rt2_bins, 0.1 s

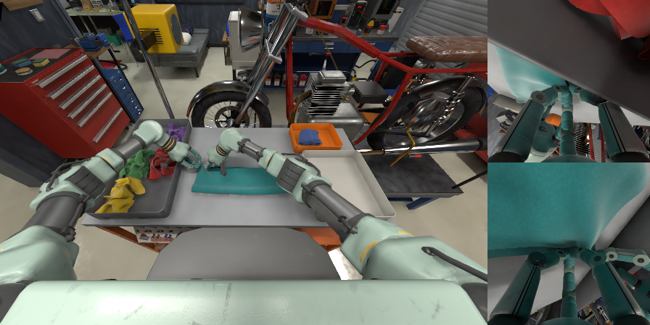R 572 167 898, 9 51 -86, 15 84 52, 0, tips 0 -5 145, 5 4 147, -5 4 147. L 566 218 917, 0 -53 -85, 50 73 -46, 0, tips 0 9 147, 3 -4 146, -5 -6 146. Base. Head 0 52. Camera 102 2 1532, 61 0 -79, 0 -100 0

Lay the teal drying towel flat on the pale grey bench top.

0 128 128 128 128 128 128 171 128 128 128 128 128 128 128 128 128 130 128 129 128 128 128 235 128 128 128 128 128 128 128 128 128 128 128 128 128 128
